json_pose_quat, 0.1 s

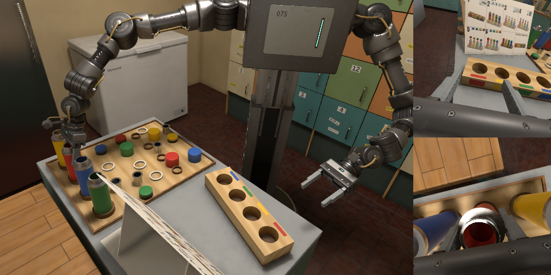R 430 -781 878, 24 -20 -95, -65 -76 0, 60. L 543 71 931, 52 -77 -37, -83 -56 0, 74. Base. Camera 1185 -211 1550, -82 -7 -57, -11 99 3
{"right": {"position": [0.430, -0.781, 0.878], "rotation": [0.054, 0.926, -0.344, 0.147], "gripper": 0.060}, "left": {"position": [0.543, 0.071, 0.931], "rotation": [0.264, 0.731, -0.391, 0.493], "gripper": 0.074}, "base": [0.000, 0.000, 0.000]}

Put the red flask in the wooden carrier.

{"right": {"position": [0.430, -0.781, 0.891], "rotation": [0.054, 0.926, -0.344, 0.148], "gripper": 0.050}}
